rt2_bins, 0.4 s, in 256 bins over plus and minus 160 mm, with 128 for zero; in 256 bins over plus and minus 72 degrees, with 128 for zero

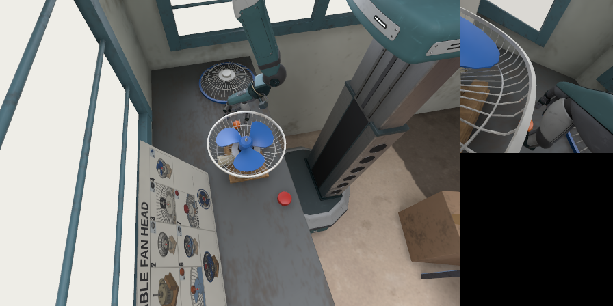R 417 -69 47, 8 16 -98, 88 -48 0, 37, tips 15 11 124, 15 82 125, 6 43 74. Camera 520 510 779, -6 -50 -86, -98 17 -3

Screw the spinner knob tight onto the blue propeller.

0 127 129 106 128 128 128 157 128 128 128 128 128 128 128 128 128
